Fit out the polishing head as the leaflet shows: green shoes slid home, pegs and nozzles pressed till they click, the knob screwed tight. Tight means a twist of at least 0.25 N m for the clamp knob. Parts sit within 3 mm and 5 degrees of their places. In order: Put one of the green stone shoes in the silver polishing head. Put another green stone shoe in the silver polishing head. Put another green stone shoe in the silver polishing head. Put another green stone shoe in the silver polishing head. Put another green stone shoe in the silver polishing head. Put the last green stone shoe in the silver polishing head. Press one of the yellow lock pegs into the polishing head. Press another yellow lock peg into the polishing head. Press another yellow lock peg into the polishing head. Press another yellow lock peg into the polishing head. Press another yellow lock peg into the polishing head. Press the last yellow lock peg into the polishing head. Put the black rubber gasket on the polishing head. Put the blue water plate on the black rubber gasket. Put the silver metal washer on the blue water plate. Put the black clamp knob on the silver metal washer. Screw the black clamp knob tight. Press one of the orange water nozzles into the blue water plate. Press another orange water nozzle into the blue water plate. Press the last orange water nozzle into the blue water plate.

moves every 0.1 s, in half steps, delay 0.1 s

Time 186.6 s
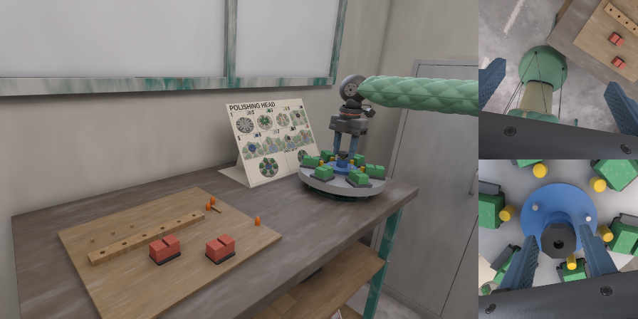C519 R589571467499600499573499432046e686515384 L431470311501600500544500590110e407455193

R500496497500390500500e493502510
R501496496500392500500
R501496496500392500500e495502509
R501496496500392500500
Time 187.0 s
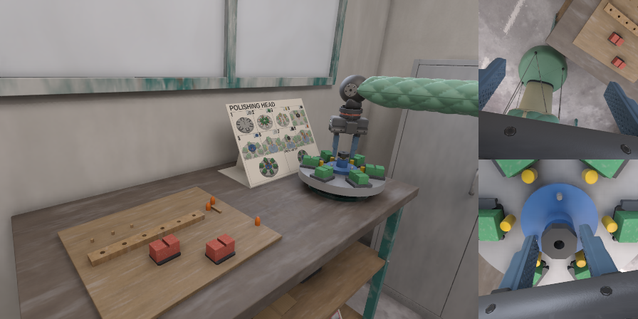C519 R590571466501600499599499510046e686515384 L431470311501600500544500590110e407455193

R501496499500394500500e493502510
R501496499500394500500
R500496497500390500500e493502510
R501496496500392500500
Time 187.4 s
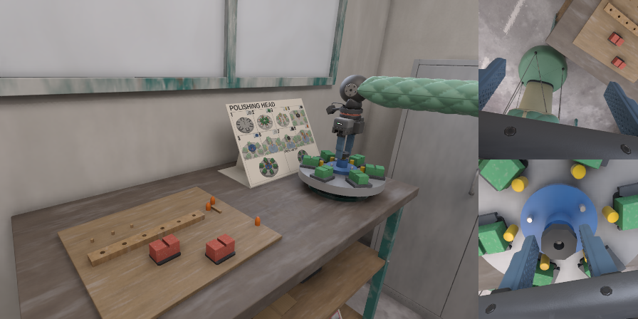C519 R590571466502600499560500580046e686515384 L431470311501600500544500590110e407455193

R500496497500392500500e493502510
R500496497500390500500
R501496499500390500500e492502512
R501496499500392500500
